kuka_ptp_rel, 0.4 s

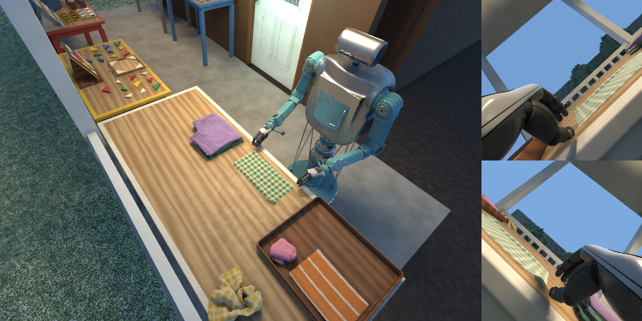R joints -5 16 -14 103 -48 -8 61, 500 -192 834, 71 13 -70, 69 12 72, 22, tips 15 28 124, 21 65 126, 4 65 125. L joints -9 7 -10 105 -35 -7 39, 487 179 835, 71 -8 -70, -69 8 -72, 23, tips 15 -28 124, 21 -65 125, 4 -66 125. Torso joints 328. Base. Camera 1256 581 1970, -41 -49 -77, -80 60 4

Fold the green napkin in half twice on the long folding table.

R: PTP_REL {A1 2.15, A2 5.09, A3 -6.30, A4 3.70, A5 0.95, A6 -9.89, A7 3.43}
R: GRIP(18.4)
R: SET_thumb({thumb_x 0.7, thumb_y 3.6, thumb_z -0.9})
R: SET_index({index_x -0.2, index_y -4.1, index_z -0.2})
R: SET_middle({middle_x 0.0, middle_y -1.0, middle_z 0.0})
L: PTP_REL {A1 2.08, A2 7.89, A3 -5.02, A4 3.10, A5 4.36, A6 -5.95, A7 2.39}
L: GRIP(21.0)
L: SET_thumb({thumb_x 0.0, thumb_y -2.0, thumb_z -0.5})
L: SET_index({index_x 0.0, index_y 1.4, index_z -0.5})
L: SET_middle({middle_x 0.0, middle_y 1.7, middle_z -0.4})
